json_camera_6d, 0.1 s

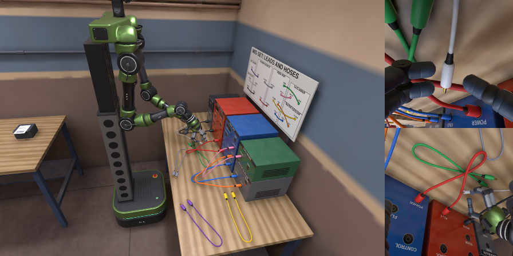R 22 50 1349, 13 64 75, -84 -33 43, 126, tips 0 -75 146, 12 74 147, -12 74 147. L 64 109 1640, 26 96 13, 82 -29 49, 27, tips 0 23 130, 12 -21 131, -12 -22 131. Base. Camera 1061, 4 -83 -56
{"right": {"position": [0.022, 0.050, 1.349], "rotation": [-0.524, 0.689, -0.500, -0.842, -0.332, 0.426], "gripper": 0.126, "thumb": [0.000, -0.075, 0.146], "index": [0.012, 0.074, 0.147], "middle": [-0.012, 0.074, 0.147]}, "left": {"position": [0.064, 0.109, 1.640], "rotation": [-0.508, 0.018, 0.861, 0.822, -0.288, 0.491], "gripper": 0.027, "thumb": [0.000, 0.023, 0.130], "index": [0.012, -0.021, 0.131], "middle": [-0.012, -0.022, 0.131]}, "base": [0.000, 0.000, 0.000]}

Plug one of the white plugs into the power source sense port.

{"right": {"position": [0.022, 0.050, 1.349], "rotation": [-0.524, 0.689, -0.500, -0.842, -0.332, 0.426], "gripper": 0.126, "thumb": [0.000, -0.075, 0.146], "index": [0.012, 0.074, 0.147], "middle": [-0.012, 0.074, 0.147]}, "left": {"position": [0.063, 0.111, 1.640], "rotation": [-0.490, 0.056, 0.870, 0.827, -0.284, 0.485], "gripper": 0.028, "thumb": [0.000, 0.023, 0.130], "index": [0.012, -0.021, 0.131], "middle": [-0.012, -0.021, 0.131]}, "base": [0.000, 0.000, 0.000]}
